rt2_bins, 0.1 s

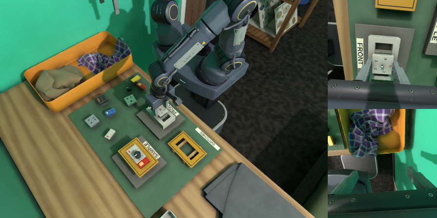R 282 -340 270, 0 0 -100, 0 -100 0, 110. L 409 152 83, -1 0 -100, 100 -2 -1, 44. Base. Camera 745 537 866, -37 -40 -84, -74 67 0

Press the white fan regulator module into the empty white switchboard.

0 128 128 128 128 128 128 0 128 128 126 128 128 128 176 128 128 128
